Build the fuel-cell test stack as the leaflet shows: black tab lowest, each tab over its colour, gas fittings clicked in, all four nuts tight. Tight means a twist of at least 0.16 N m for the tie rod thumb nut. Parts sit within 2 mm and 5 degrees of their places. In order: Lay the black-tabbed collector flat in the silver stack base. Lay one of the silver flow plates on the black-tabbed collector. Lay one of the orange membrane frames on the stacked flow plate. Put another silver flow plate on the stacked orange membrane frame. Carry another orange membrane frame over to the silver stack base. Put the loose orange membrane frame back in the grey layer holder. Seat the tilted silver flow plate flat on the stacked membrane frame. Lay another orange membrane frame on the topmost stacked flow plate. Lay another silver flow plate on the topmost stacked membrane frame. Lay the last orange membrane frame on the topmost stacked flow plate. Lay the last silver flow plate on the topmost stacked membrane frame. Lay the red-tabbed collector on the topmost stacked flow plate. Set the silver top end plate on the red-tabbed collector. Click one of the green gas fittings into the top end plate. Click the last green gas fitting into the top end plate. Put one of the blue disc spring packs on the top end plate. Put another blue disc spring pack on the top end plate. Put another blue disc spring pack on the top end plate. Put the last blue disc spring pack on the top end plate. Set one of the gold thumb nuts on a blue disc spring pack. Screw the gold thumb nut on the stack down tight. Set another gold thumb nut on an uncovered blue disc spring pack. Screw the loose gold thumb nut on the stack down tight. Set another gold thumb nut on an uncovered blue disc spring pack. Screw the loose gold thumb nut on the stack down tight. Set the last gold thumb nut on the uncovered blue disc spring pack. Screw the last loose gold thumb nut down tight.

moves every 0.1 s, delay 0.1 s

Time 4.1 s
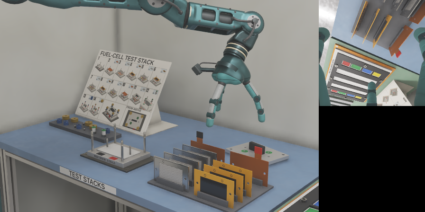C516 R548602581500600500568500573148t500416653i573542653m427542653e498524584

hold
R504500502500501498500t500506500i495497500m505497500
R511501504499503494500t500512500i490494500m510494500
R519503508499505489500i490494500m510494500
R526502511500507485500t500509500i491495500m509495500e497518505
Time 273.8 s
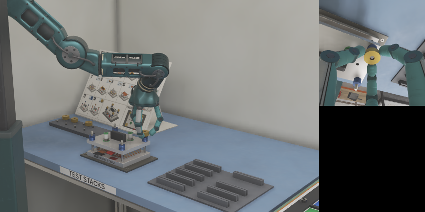C516 R488639654500600500571500429029t500478653i520512652m480512652e435570638

R500500500500522500500t500512495i486492493m515492493
R499500499500544500500t500510496i489494495m512493494
R499500500500553500500t500507497i492495497m509495496
R499500500500554500500t500507497
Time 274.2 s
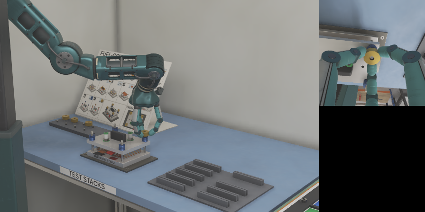C516 R488639654500600500536500407024t500480652i518510651m482510652e430574636

R499499500500554500500i492495496
R499500500500554500500
R499500500500554499500
R499499500500554499500t500505498i495497498m506497498
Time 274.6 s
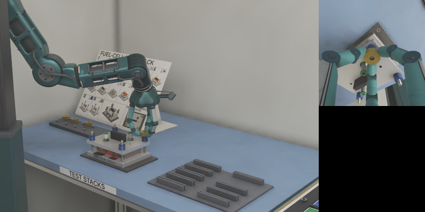C516 R488639654499600500456499410024t500480652i518510652m482510652e417583636

R499499500500554499500t500502499i498499499m502499499
R499500500499550499500t500499500i501500500m499500500
R500500500499530499500t500499500i501501500m499501500
R500500500499505499500t500499500i502501500m498501500
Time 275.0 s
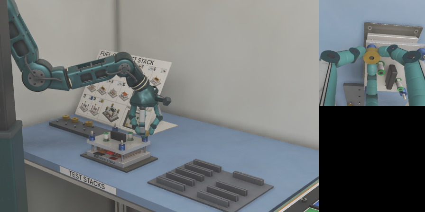C516 R488639654500600500406500466027t500478652i519511652m481511652e407588639

R499500499499478500500t500498500i502501500m498501500
R499500499500457500500t500496500i503502500m497502500
R501500499500448500500i502501500
R501500500500446500500
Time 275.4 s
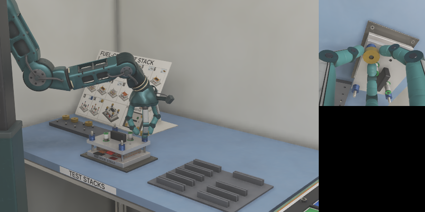C516 R488639654500600500429499429033t500475653i521512652m479512652e409587637

R501500500501446500500
R501499500501446500500i501501500
R501499499500446500500m499501500
R501500500500446500500t500503500i499499500m502499500
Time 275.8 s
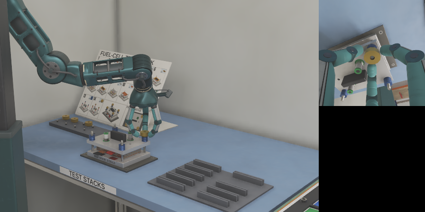C516 R488639654501600500514500401035t500474652i522513652m478513652e424579635

R501500500500447501500t500505500i497498500m504498500
R500499500500451501500t500505500
R500499500500470500500i497498500
R500499501500495500500t500505498i494496498m506496497
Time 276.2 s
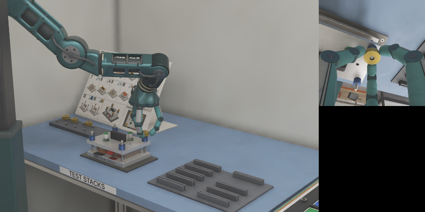C516 R488639654500600500571500429029t500478653i520512652m481511652e435570638

R499499500500523500500t500512495i486492493m514492493
R499500499500544500500t500508496i491495495m510494495
R499500499500552500500
R499499499500555500500t500507497i491495496m510494495
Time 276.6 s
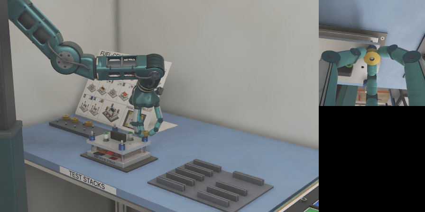C516 R488639654500600500527500404024t500480652i518510651m482510651e427576636

R499499499500555500500t500508496i490494495
R499499499500555500500t500511496i487493494m514492493
R498499500500555499500t500511495i486492493m514492492
R498499500500554499500t500509496i490494495m511494494
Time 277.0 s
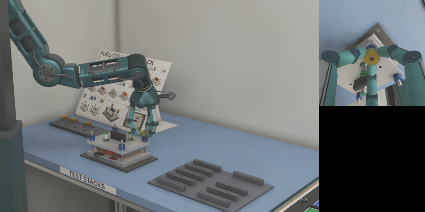C516 R488639654499600499448499415023t500480652i518510651m484510651e413585636

R500499500500554499500t500503499i497498499m503498499
R501499500500551499500t500501500i501500500m498501501
R501500499500530499500t500500499i501501500m497502501
R500501499499506499500t500499499i501501499m497502500
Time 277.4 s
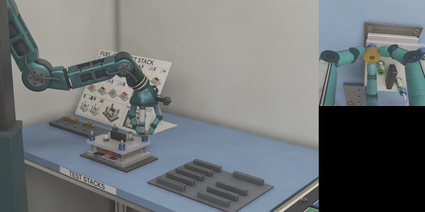C516 R488639654500600501407500463026t500478652i519511652m483510652e407588639

R499500499499482500500t500498500i502501500m497502500
R499500500500464500500i500500501m499501501
R499500501500456500500t500504499i496498499m505497498
R500500501500458500500t500516493i482489491m519489490
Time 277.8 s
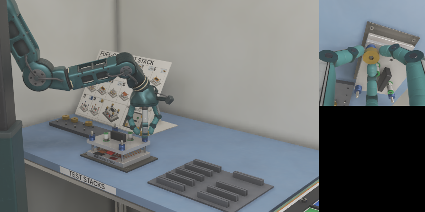C516 R488639654500600500431499428029t500477652i520511652m480511652e410587637

R501499500501474500500t500526487i470483480m531482479
R501499500t500524487i471483480m527485482
Rt500522488i474485482m524486484
Rt500526486i471483479m527484481
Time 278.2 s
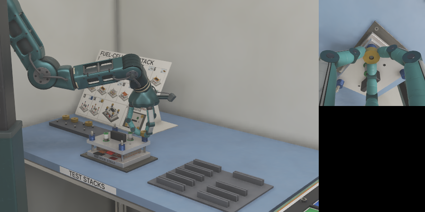C516 R488639654500600500449500414022t500479651i517510651m485508650e413585636

Rt500528484i469482476m529483478
R501499501500502500500t500528483i468481475m530483477
R501499500500515500500i468481475
R501499500499529500500
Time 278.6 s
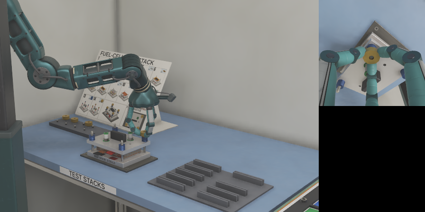C516 R488639654499600501440500420021t500479651i517510650m485508650e412586636

R501499501499535499500i469481476
R501499500500535499500
R501499500500530499500
R502499500500523500500
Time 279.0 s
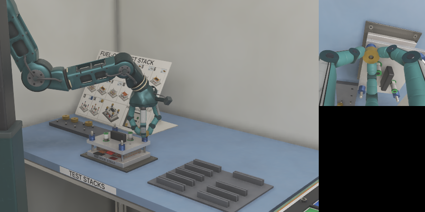C516 R487639655500600501412500452022t500479651i517510650m486508650e407588638

R502499499499514500500i468480475
hold
hold
Rt500519489i473484482m523486484
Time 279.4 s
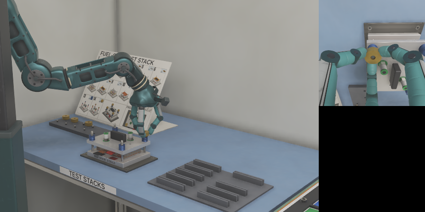C516 R488639655500600500406500467021t500482650i519511651m486508650e406588639

Rt500507497i490494496m509495496
Rt500499500i500500501m500500501
Rt500499500i501500500m499500500
Rt500499499i501501499m499500499
Rt500499499i501501499
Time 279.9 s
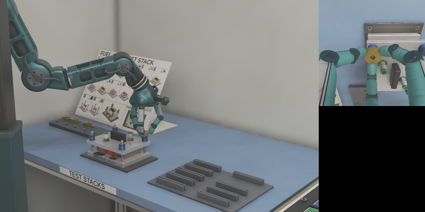C516 R488638655500600500405500467026t500479651i520511652m483510651e406588639

R499501499m501500499
hold
hold
R499500500500498500500m502499499
R499500500500494500500
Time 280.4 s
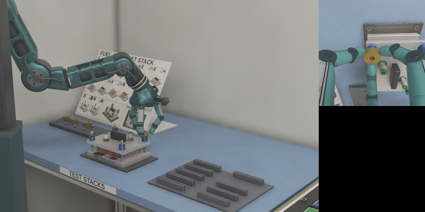C516 R488639654500600500405500468028t500478650i521512651m482510651e406588639

R499500499500477501500t500501500
R499500499500459501500m502499499
R500500499500451500500
R501500499501450500500t500496502i500500501m496502502
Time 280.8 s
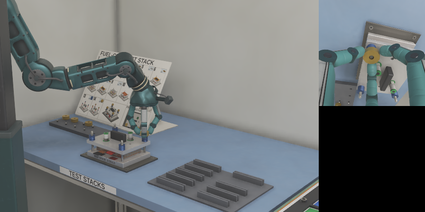C516 R488639654500600499428499431028t500477650i521512651m483510650e411586637

R501500500501449500500t500495502i498499501
R500499500501453500500
R501498500501471500500i497498501m498501501
R501499500t500512496i488493494m513493494
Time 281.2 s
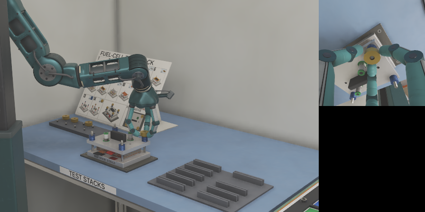C516 R488639654501600500490500401033t500473652i520511652m479512652e420581635

Rt500524490i475485484m527484484
Rt500526487i472484479m530483480
Ri472484479m528484480
R500499501500503500500t500522487i471483478m529484479
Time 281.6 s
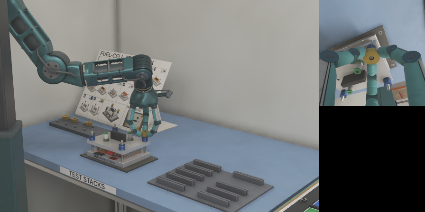C516 R488639654500600500493500400022t500480650i517510651m484509650e421581635

R499499501500519500500t500525485i468482475m531482475
R499499501500536500500
R500499502500543500500i469482476m531482476
R501499500499545500500m530483477
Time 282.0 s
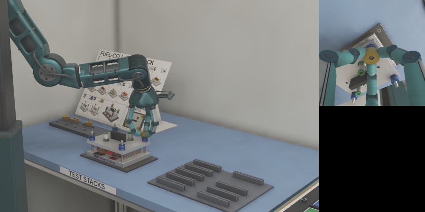C516 R488639654499600500459500409021t500481650i518510651m485508649e414585636

R501499498499546500500t500523487
R499500499500545500500i466480473m531483476
R500499500500536499500i468482475m532483476
R501500501500526499500t500526485i471483478m531483477
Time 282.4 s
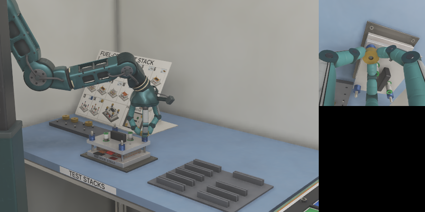C516 R487639654499600500413499451021t500477651i515508650m485509650e407588638

R503500501499515499500
R502500500t500528484m530483478
Rt500525485i468481476
hold
